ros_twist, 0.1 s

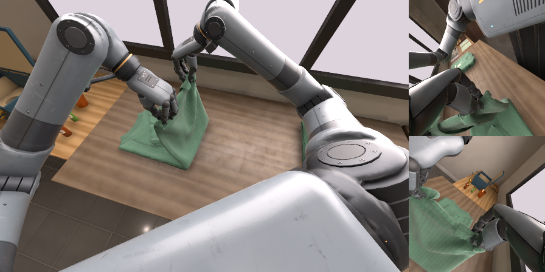R 555 -138 280, 0 0 -100, 60 80 0, 2, tips 17 36 124, 24 54 125, 6 55 125, -13 49 122. L 412 -20 276, 0 0 -100, 60 80 0, 2, tips 16 -34 125, 24 -52 125, 6 -53 126, -13 -49 122. Base. Head -22 58. Camera 114 -26 613, 49 -20 -85, -38 -93 0

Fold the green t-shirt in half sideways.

right_twist: {linear: {x: 0.059, y: 0.078, z: -0.055}, angular: {x: 0.00, y: 0.00, z: 0.00}}
right_gripper: {position: 0.000}
right_thumb: {thumb_x: 0.000, thumb_y: 0.000, thumb_z: 0.000}
right_index: {index_x: 0.000, index_y: 0.000, index_z: 0.000}
right_middle: {middle_x: 0.000, middle_y: 0.000, middle_z: 0.000}
right_ring: {ring_x: 0.000, ring_y: 0.000, ring_z: 0.000}
left_twist: {linear: {x: 0.060, y: 0.074, z: -0.059}, angular: {x: 0.00, y: 0.00, z: 0.00}}
left_gripper: {position: 0.000}
left_thumb: {thumb_x: 0.000, thumb_y: 0.000, thumb_z: 0.000}
left_index: {index_x: 0.000, index_y: 0.000, index_z: 0.000}
left_middle: {middle_x: 0.000, middle_y: 0.000, middle_z: 0.000}
left_ring: {ring_x: 0.000, ring_y: 0.000, ring_z: 0.000}
cmd_vel: {linear: {x: 0.000, y: 0.000}, angular: {z: 0.00}}
head: {pan: 0.00, tilt: 0.00}
